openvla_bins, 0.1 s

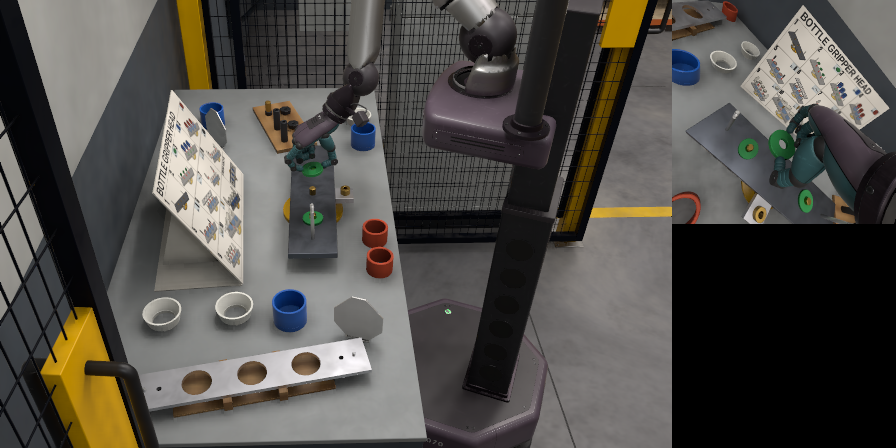R -54 -120 1494, 0 77 63, -97 16 -19, 26, tips 16 18 107, 17 74 107, 7 44 65, -10 42 57, -22 41 52. Base. Camera 1033, 0 -77 -63

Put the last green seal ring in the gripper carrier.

128 127 142 128 130 130 30 128 128 128 128 128 128 128 128 128 128 128 128 128 128 128 128 128 128
